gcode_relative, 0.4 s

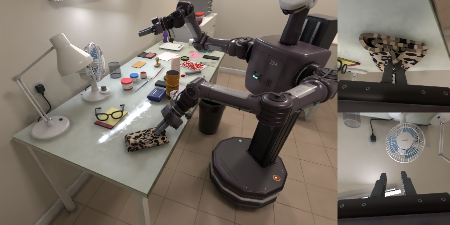R 616 -448 355, 87 -35 -34, 37 93 0, 30. L 688 -3 41, 74 1 -68, -4 100 -3, 4. Camera 878 604 631, -30 -74 -60, -93 37 1

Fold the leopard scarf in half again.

T2 G91 G1 X4.0 Y12.4 Z0.2 A-0.5 B-0.2 C-4.2 S3.3
